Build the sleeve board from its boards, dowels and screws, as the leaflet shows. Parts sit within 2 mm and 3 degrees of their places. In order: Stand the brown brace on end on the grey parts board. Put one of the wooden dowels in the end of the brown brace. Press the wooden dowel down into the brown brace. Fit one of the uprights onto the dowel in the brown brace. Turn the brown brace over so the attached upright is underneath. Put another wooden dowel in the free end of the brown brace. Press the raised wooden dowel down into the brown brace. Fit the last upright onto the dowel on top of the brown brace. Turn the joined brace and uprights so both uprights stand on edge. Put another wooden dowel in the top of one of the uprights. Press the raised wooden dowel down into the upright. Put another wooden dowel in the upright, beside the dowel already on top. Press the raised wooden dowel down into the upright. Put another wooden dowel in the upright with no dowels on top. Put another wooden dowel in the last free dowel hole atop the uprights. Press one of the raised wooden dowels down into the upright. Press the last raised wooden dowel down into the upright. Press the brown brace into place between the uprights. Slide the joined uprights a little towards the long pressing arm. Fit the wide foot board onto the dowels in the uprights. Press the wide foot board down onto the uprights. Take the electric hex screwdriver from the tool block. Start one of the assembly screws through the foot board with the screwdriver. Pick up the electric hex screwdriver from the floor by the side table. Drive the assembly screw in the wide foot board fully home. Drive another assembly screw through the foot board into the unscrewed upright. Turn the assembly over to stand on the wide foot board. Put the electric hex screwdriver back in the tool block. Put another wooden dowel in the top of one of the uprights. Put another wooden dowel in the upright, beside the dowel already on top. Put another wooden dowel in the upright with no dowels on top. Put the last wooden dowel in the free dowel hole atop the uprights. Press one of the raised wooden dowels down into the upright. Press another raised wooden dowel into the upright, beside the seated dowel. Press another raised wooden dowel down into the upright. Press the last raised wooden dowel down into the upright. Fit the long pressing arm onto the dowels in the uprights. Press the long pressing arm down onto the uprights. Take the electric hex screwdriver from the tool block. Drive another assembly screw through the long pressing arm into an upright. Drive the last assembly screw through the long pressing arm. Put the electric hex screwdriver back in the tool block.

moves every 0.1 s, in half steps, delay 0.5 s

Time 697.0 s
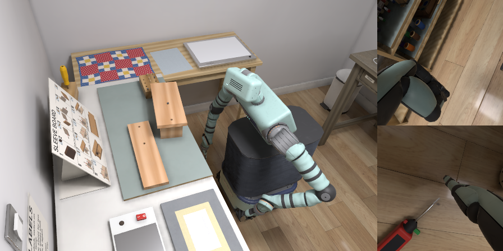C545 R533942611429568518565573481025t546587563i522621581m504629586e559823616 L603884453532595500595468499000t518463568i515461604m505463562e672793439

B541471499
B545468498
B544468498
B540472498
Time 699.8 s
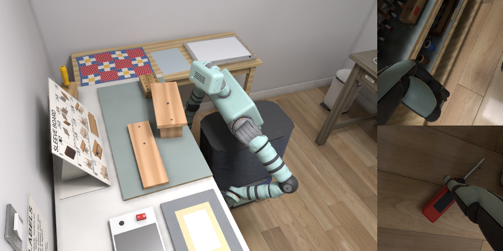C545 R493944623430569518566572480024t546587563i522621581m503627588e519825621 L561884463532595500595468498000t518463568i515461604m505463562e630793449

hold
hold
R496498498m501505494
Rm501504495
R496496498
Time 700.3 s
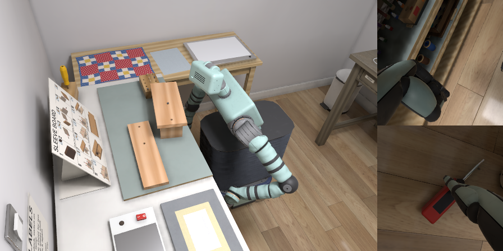C545 R493945623431570518567572480024t546587563i522621581m503627588e518825621 L561884463532595500595468498000t518463568i515461604m505463562e630793449

hold
hold
Rm501503497
R500498500m500503497
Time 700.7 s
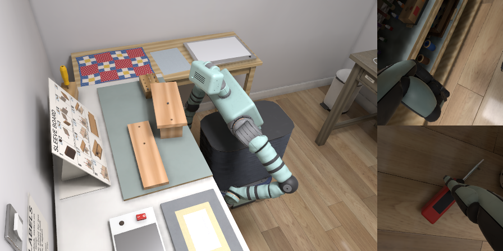C545 R493945623431570518567572480024t546587563i522621581m503627587e518825622 L561884463532595500595468498000t518463568i515461604m505463562e630793449

hold
hold
hold
B494506500
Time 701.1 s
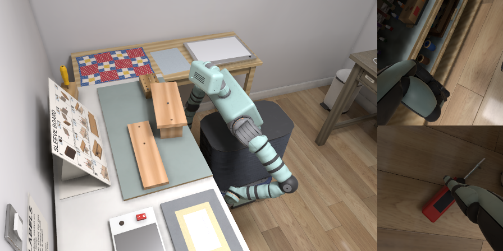C545 R493944622430569518566573480025t546587563i522621581m504629585e519825622 L561884464532595500595468498000t518463568i515461604m505463562e630793449

B484514500
Rm500504496 B479517500
R497500499500500500500m500500501
Rm500498503
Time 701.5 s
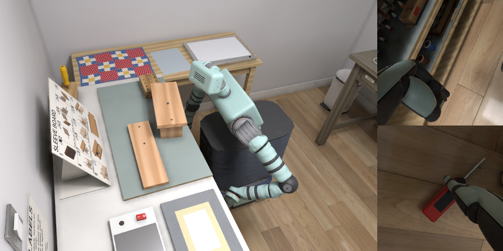C545 R493944623430569518566573480025t546587563i522621581m504629585e519825622 L561884463533595500595467498000t518463568i515461604m505463562e630793449

R501494502m500497503
hold
hold
hold
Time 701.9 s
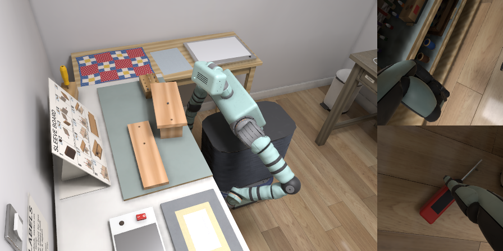C545 R495945622431570518567571480026t546587563i522621581m504632582e520825622 L563884463533595500595467498000t518463568i515461604m505463562e632793448

hold
hold
hold
hold
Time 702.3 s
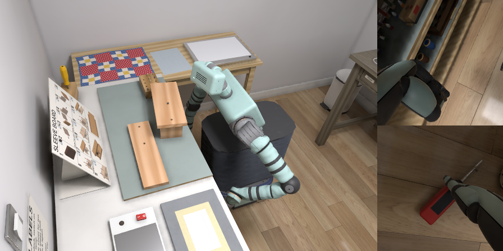C545 R495944622431570518567572480025t546587563i522621581m504629586e520825622 L563884463532595500595468498000t518463568i515461604m505463562e632793448

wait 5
R502494503
R504492507
R508488514
R513486518500502500500
R520488523500506500500
R530494524501508502500
R535496521499510503500
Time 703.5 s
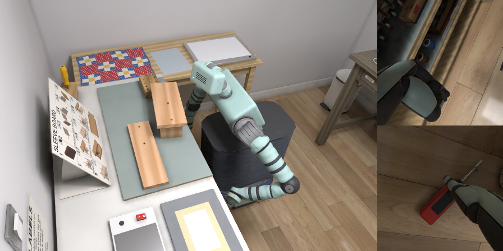C545 R495944622431570518567572480025t546587563i522621581m504629585e520824624 L563884463532595500595468498000t518463568i515461604m505463562e632793448

R537496520499512503500
R536498523501510502500
R536500525500510500500
R534502526500510500500
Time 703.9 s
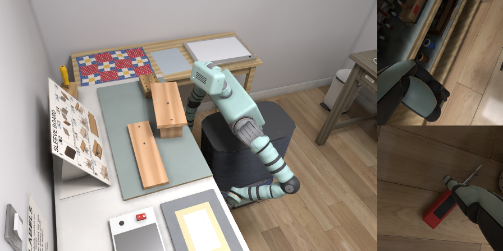C545 R499942627431570521566572478025t546587563i522621581m504629585e523822630 L563884463532595500595468498000t518463568i515461604m505463562e632793448

R533502525501510502500
R533500525501510502500
R533500525501508502500
R526500520501506502500
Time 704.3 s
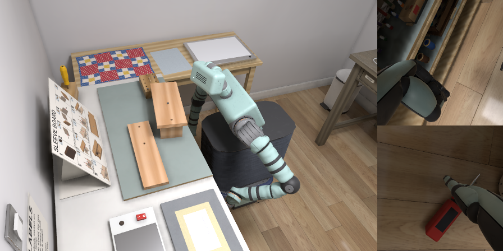C545 R508942633433569527563572472025t546587563i522621581m504629585e530822632 L563884463532595500595468498000t518463568i515461604m505463562e632793448

R521500516500506500500
R514498512500504500500
R511498507
R506498503500502500500
